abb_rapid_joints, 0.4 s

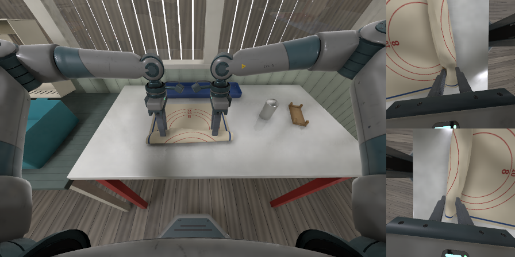R joints 107 28 -107 111 -69 79 -13, 500 -93 903, -18 0 -98, 98 1 -18, 32. L joints 102 33 -101 113 108 -85 -12, 497 130 901, -18 0 -98, -98 -2 18, 32. Torso joints 611. Base. Head 0 49. Camera 134 0 1333, 66 0 -75, 0 -100 0
T_ROB_R: MoveAbsJ [106.6,27.7,-106.7,110.6,-68.9,78.9,-13.2], vmax, fine, tool0;
T_ROB_R: g_MoveTo 31.9;
T_ROB_L: MoveAbsJ [102.2,33.4,-101.0,112.9,107.7,-84.6,-12.1], vmax, fine, tool0;
T_ROB_L: g_MoveTo 31.7;
Set_torso [611.0];
Set_base [0.0,0.0,0.0];
Set_head [0.0,48.8];

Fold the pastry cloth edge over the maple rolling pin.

T_ROB_R: MoveAbsJ [109.1,28.8,-107.6,121.3,-77.8,74.3,-2.5], vmax, fine, tool0;
T_ROB_R: g_MoveTo 17.9;
T_ROB_L: MoveAbsJ [104.6,34.9,-102.2,123.9,99.5,-80.6,-2.2], vmax, fine, tool0;
T_ROB_L: g_MoveTo 17.7;
